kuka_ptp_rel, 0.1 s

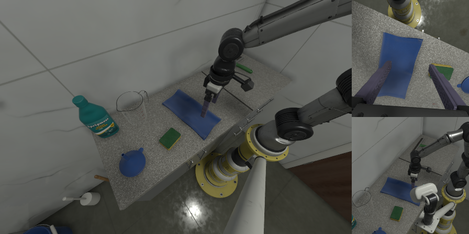R joints -37 -9 18 114 0 57 19, 231 173 1005, 0 0 -100, -30 95 0, 80. Camera 58 459 1394, 45 -32 -83, -58 -82 0

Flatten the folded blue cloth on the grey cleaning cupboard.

END
